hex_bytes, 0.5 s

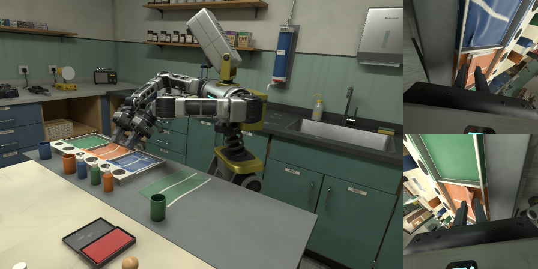R -377 428 1129, -22 74 -63, 42 66 62, 17. L -297 427 1075, -51 74 -44, -42 -66 -63, 19. Base. Camera 466, 2 31 95, 100 -7 0

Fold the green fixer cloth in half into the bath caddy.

7D47CB6E5679811839C1E7C883B6E697A8067C0C2F800800800
